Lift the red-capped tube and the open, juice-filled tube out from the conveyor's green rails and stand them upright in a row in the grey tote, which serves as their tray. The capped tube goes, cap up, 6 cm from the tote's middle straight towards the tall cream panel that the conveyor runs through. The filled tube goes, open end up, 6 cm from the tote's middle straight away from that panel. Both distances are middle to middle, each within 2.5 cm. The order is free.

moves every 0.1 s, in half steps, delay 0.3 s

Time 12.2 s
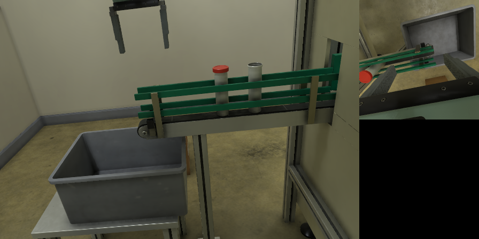C526 R472540441500600500400500500110e433474405

hold
B498502498
B491509492
B483517483
B475526475
B468533468
B463539463
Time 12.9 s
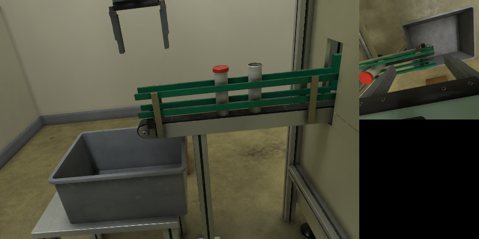C526 R472540439500600500400500502110e432474404

B459543459
B457545456
B456546455
B457546456
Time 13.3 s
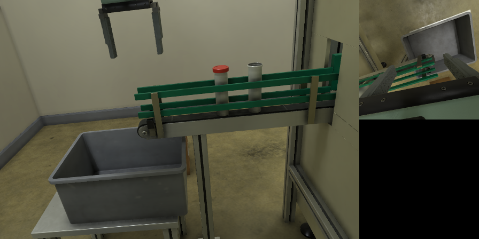C526 R468541425500600500401500512110e426474395

B460543459
B464538463
B469532469
B476525476
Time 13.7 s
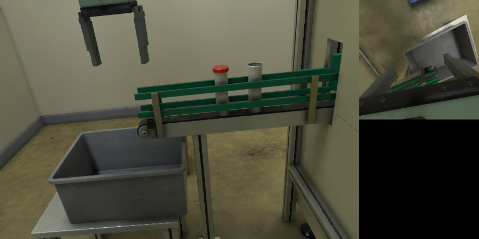C526 R461541406500600500403500526110e415474382

B484517483
B492508491
hold
hold
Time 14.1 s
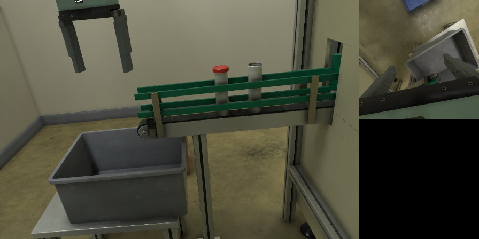C526 R455541395500600500406500534110e407474374

hold
hold
hold
R501500502
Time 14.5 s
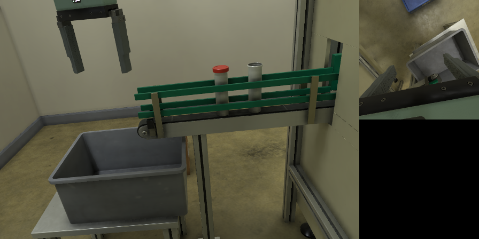C526 R455541394500600500406500535110e405474373

R504500505502504499500
R511500513504510499500
R519500523506514498500
R529500530507520497500
R534500538509526496500e523512510
R541500544511532496500e528516513
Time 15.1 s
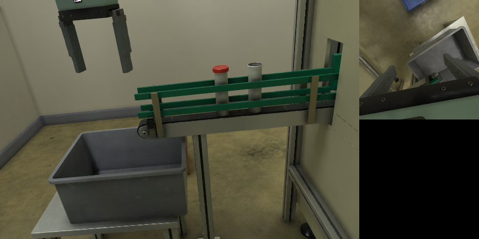C526 R456541396501600501407500538110e406474374

R549500550516538496500e535514512
R555500554519544499500e540512510
R558500557520548501500e545514511
R562500562522552502500e547514510
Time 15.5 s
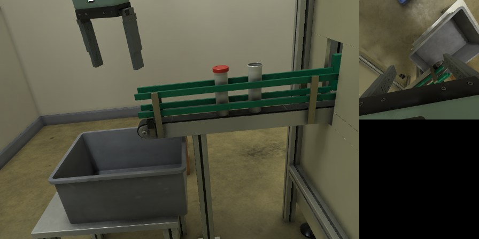C526 R464541405504600508418499557110e413477377

R566502560523554504500e553518510
R567504558524558508500e556520506
R569506557526562511500e559522503
R568508553528564517500e561520498
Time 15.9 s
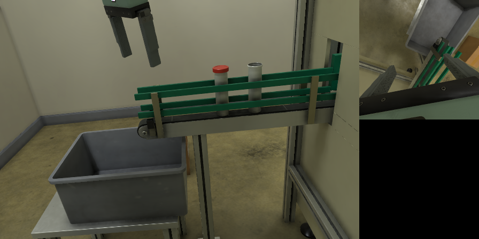C526 R477541417508598519443489582110e424480380

R568508549529564521500e564524493
R564510544529564525500e564526488
R560512539528564528500e563528486
R560514533527566532500e562526483
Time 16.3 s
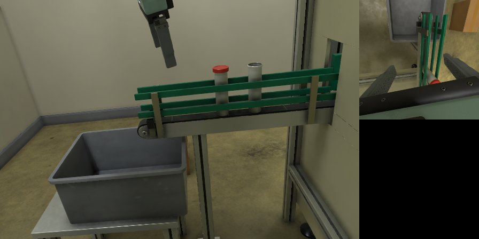C526 R489542427510595530480473594110e435483380

R556514528526564535500e560526479
R551514521528562539500e559526475
R549512515526560539500e554526473
R545512511524558540500e552526474
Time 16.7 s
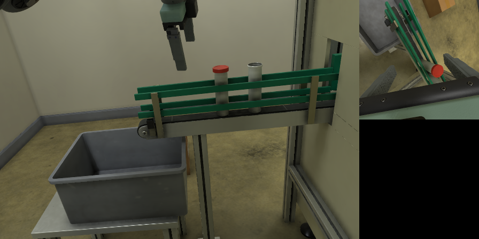C526 R502545436508590542531457585110e449489378

R544508509522554541500e549524471
R540508504522550541500e544522470
R536506499520546540500e538520470
R532504499516542537500e532520473
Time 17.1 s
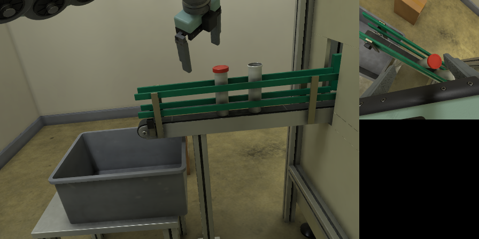C526 R512549440504584554574461554110e461494374

R531500497514536531500e529516476
R526502496513530527500e522512479
R518502497510524522500e518510485
R512502498508516516500e512510487
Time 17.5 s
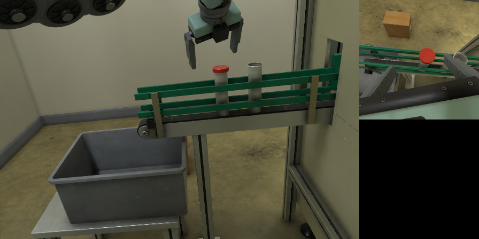C526 R519550440501577564596482521110e470498368

R508500499504510511500e507506491
R504500499502506506500
hold
hold
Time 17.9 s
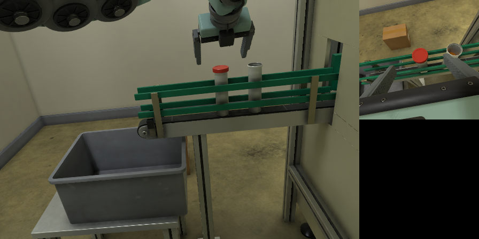C526 R523551440500572569600498502110e474500364

hold
hold
R500498500
Re501504502
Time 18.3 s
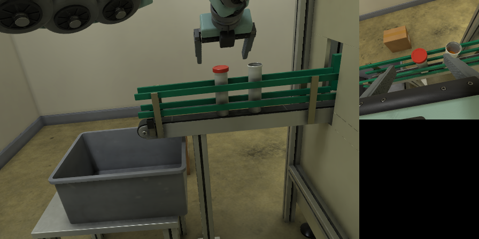C526 R524551439500571570600500500110e474501364

Re500510504
Re500514506
Re499514509
Re501516508
Re503518507
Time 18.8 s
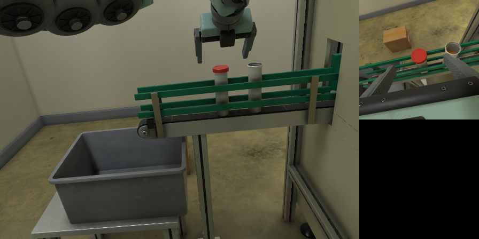C526 R524551439500571570600500500110e474502364

Re503518507
Re503518507
Re503516507
Re503516507
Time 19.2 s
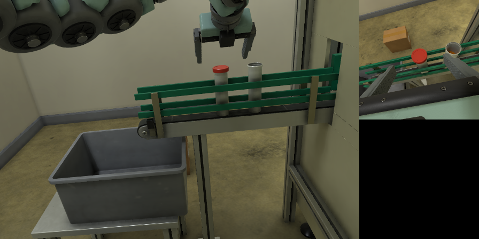C526 R524550439500571570600500500110e474506366

R500502500e503518507
Re505514507
hold
R501500502e503502501
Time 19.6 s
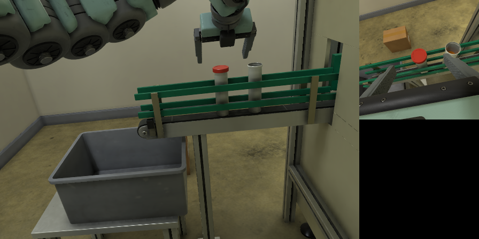C526 R524551439500571570600500500110e474509367

hold
hold
hold
hold
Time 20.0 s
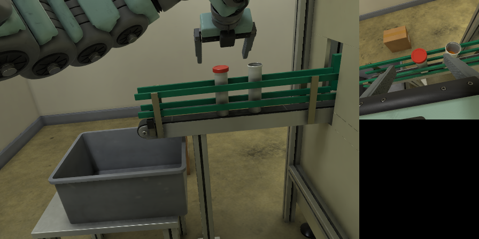C526 R524551439500571570600500500110e474511368

R500502500
Re499496498
Re500490496
Re500486494
Re497486493
Re497484493
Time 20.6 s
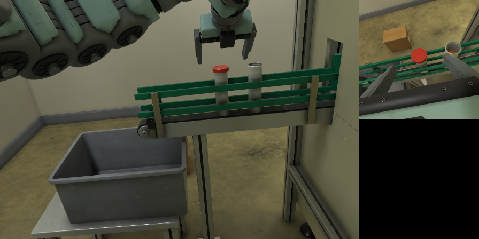C526 R524551439500571570600500500110e474511368

Re498486494
R500500500e499488496
hold
hold
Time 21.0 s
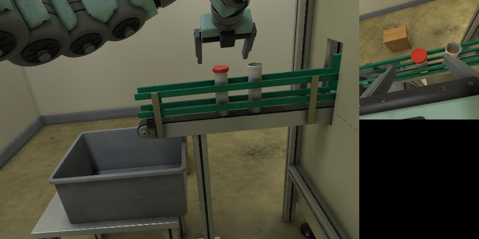C526 R524551439500571570600500500110e474506366

hold
hold
hold
R498516511500500500492
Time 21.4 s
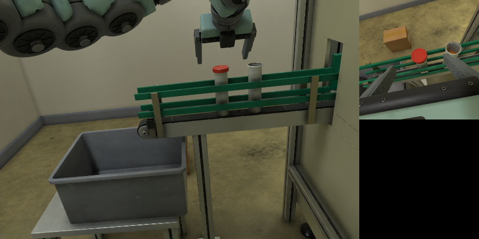C526 R524551439500571570600500500110e474506366

R499538526
R500558539
R502568544
R500564539
R501550530502502499492
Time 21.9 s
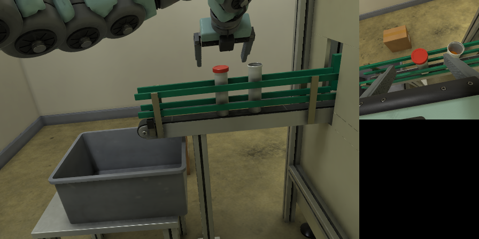C526 R524555442500571570600500500110e475507366

R502538521
R502530516502502499492
R499520509
R499508503502500499492
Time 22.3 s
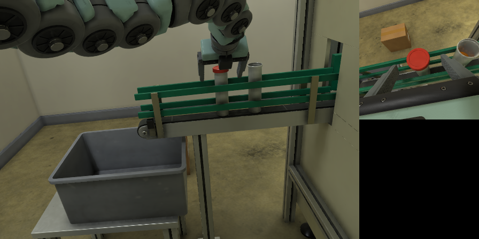C526 R523568450499572570600501500094e480511366

hold
R502500499500500500492
hold
R500500500500500500492
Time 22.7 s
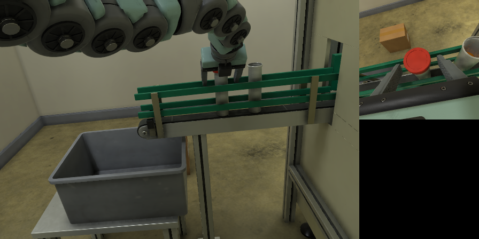C526 R524572453500571570600500500078e482513365

hold
R500500500500500500492
hold
R500500500500500500492
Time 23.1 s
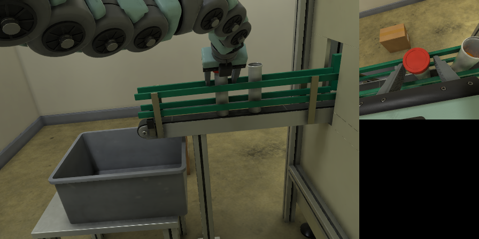C526 R524572453500571570600500500063e482513365

hold
R500500500500500500492
hold
R500500500500500500492
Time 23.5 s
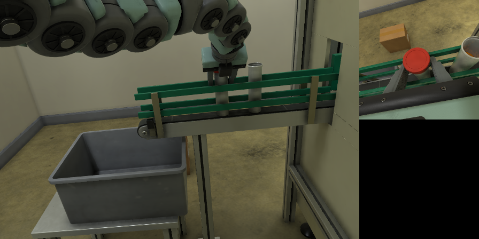C526 R524572453500571570600500500047e482513365

hold
R500500500500500500492
hold
hold
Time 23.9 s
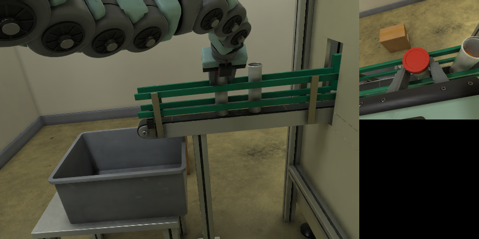C526 R524572453500571570600500500042e482513365

hold
hold
R501500502
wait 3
R500478500
R500452500
R499422503
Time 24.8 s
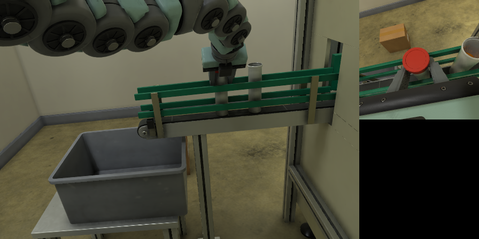C526 R524572453500571570600500500042e482513365

R499404503
R500392504
R501396502
R499416503
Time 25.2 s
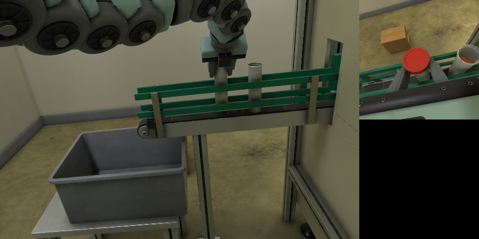C526 R524563452500571570600500500042e480509367

R500440504
R499470503
Re504500500
hold
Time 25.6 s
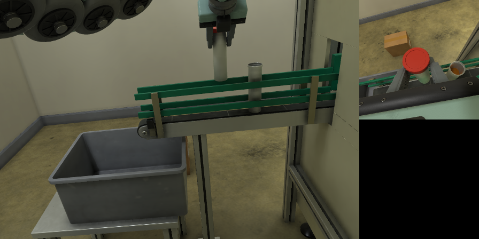C526 R524542452500571570600500499042e478499371

hold
hold
hold
R478498500500502500500
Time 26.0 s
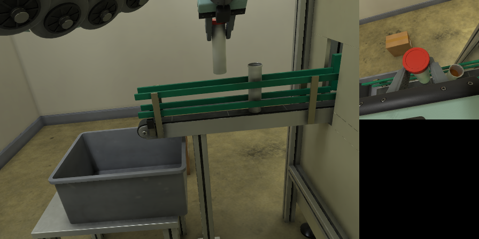C526 R524539453500571570600500500042e479498372

R452498499499506498500
R421500500500510500500
R401504499498512501500
R392506497498514501500
